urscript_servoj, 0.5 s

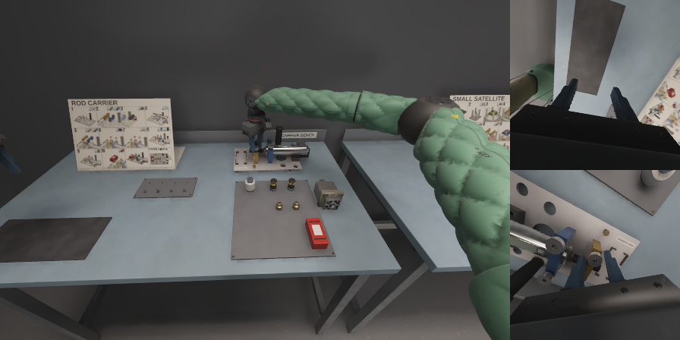R joints 93 23 -96 82 -87 85 -163, 880 -3 91, 0 0 -100, -67 74 0, 33. L joints 77 96 -65 117 97 -100 -65, 527 638 215, 0 0 -100, 100 6 0, 62. Torso joints 624. Base. Head 0 38. Camera 148 5 540, 79 0 -62, 0 -100 0
servoj([1.6228, 0.3953, -1.6719, 1.4331, -1.5187, 1.4869, -2.8466]) # right
rq_move(179) # right
servoj([1.3387, 1.6823, -1.1293, 2.0506, 1.6892, -1.7377, -1.1288]) # left
rq_move(112) # left
set_torso([0.624])
set_base([0.000, 0.000, 0.0000])
set_head([-0.0026, 0.6580])

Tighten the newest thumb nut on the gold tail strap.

servoj([1.6231, 0.3935, -1.6719, 1.4301, -1.5164, 1.4907, -2.8048]) # right
rq_move(255) # right
set_base([0.000, 0.000, -0.0002])
